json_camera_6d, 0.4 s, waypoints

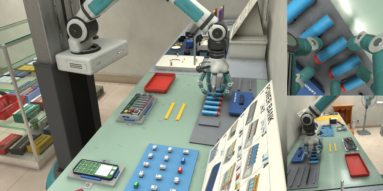R 305 -21 1222, 5 92 39, 34 -38 86, 69, tips 0 -42 146, 40 -13 146, 25 35 146, -25 35 147, -40 -13 146. Base. Camera 1343, -7 -90 -44
{"arm": {"position": [0.305, -0.021, 1.222], "rotation": [-0.941, -0.087, 0.328, 0.336, -0.384, 0.860], "gripper": 0.069, "thumb": [0.000, -0.042, 0.146], "index": [0.040, -0.013, 0.146], "middle": [0.025, 0.035, 0.146], "ring": [-0.025, 0.035, 0.147], "little": [-0.040, -0.013, 0.146]}, "base": [0.000, 0.000, 0.000]}

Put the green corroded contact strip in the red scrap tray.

{"arm": {"position": [0.234, -0.051, 1.201], "rotation": [-0.802, -0.199, 0.564, 0.595, -0.355, 0.721], "gripper": 0.069, "thumb": [0.000, -0.042, 0.146], "index": [0.040, -0.013, 0.146], "middle": [0.025, 0.034, 0.146], "ring": [-0.025, 0.035, 0.147], "little": [-0.040, -0.013, 0.146]}, "base": [0.000, 0.000, 0.000]}
